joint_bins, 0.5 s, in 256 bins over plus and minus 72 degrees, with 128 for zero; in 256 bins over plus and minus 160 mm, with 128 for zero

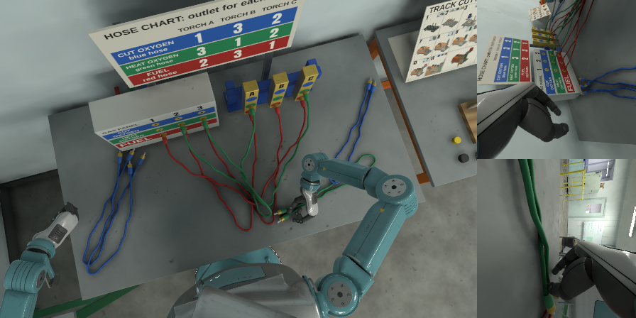R joints 86 59 -124 97 -48 80 -10, 254 -262 12, -20 68 -70, -97 -24 4, 8, tips 12 31 124, 15 64 125, 6 43 74. L joints 98 98 -87 126 86 -43 -45, 448 402 256, 57 30 -77, -47 88 0, 10, tips 15 -29 124, 15 -64 126, 7 -43 74. Torso joints 349. Base. Camera 270 -60 1274, 18 -6 -98, -28 -96 0

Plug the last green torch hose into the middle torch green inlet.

128 126 129 125 129 129 128 4 128 133 128 129 123 128 128 128 128 128 128 128 128 128 128 128 27 128 128 128 128 128 128 128 128 128 128 128 128 128
